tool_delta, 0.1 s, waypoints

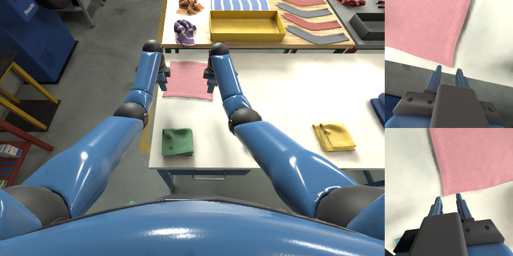R 92 684 601, -5 99 9, 13 -8 99, 36. L -144 684 616, 5 99 9, 1 9 -100, 36. Base. Head 0 62. Camera 1573, 0 88 47, 100 0 0

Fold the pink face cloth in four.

R500500503500500500500 L500501503 B500500500
